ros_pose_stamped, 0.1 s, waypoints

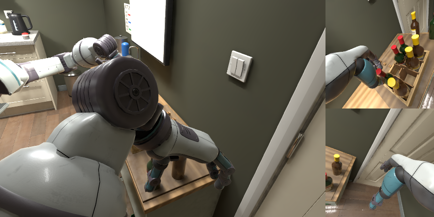R 733 -278 1067, 1 0 -100, 100 0 1, 119, tips 21 -14 152, 30 130 154, 6 130 155. L 644 326 964, 5 0 -100, -96 26 -5, 27, tips 22 -33 153, 31 -82 155, 6 -79 154. Base. Camera 636 -504 1397, 16 83 -54, 99 -17 4
right_pose: {position: {x: 0.7334, y: -0.2785, z: 1.0673}, orientation: {x: 0.708, y: 0.707, z: 0.004, w: 0.004}}
right_gripper: {position: 0.1190}
right_thumb: {thumb_x: 0.0213, thumb_y: -0.0135, thumb_z: 0.1519}
right_index: {index_x: 0.0299, index_y: 0.1296, index_z: 0.1536}
right_middle: {middle_x: 0.0057, middle_y: 0.1303, middle_z: 0.1545}
left_pose: {position: {x: 0.6443, y: 0.3264, z: 0.9636}, orientation: {x: -0.608, y: 0.793, z: -0.017, w: 0.021}}
left_gripper: {position: 0.0275}
left_thumb: {thumb_x: 0.0225, thumb_y: -0.0328, thumb_z: 0.1533}
left_index: {index_x: 0.0306, index_y: -0.0821, index_z: 0.1549}
left_middle: {middle_x: 0.0059, middle_y: -0.0791, middle_z: 0.1542}
base: {forward: 0.0000, left: 0.0000, turn_left: 0.000}

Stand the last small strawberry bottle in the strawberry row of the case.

right_pose: {position: {x: 0.7329, y: -0.2792, z: 1.0666}, orientation: {x: 0.707, y: 0.707, z: 0.001, w: 0.001}}
right_thumb: {thumb_x: 0.0213, thumb_y: -0.0134, thumb_z: 0.1520}
right_index: {index_x: 0.0300, index_y: 0.1295, index_z: 0.1536}
right_middle: {middle_x: 0.0057, middle_y: 0.1302, middle_z: 0.1545}
left_pose: {position: {x: 0.6442, y: 0.3265, z: 0.9635}, orientation: {x: -0.609, y: 0.793, z: -0.021, w: 0.018}}
left_gripper: {position: 0.0341}
left_thumb: {thumb_x: 0.0214, thumb_y: -0.0309, thumb_z: 0.1533}
left_index: {index_x: 0.0296, index_y: -0.0846, index_z: 0.1549}
left_middle: {middle_x: 0.0059, middle_y: -0.0839, middle_z: 0.1542}
base: {forward: -0.0002, left: 0.0000, turn_left: 0.000}
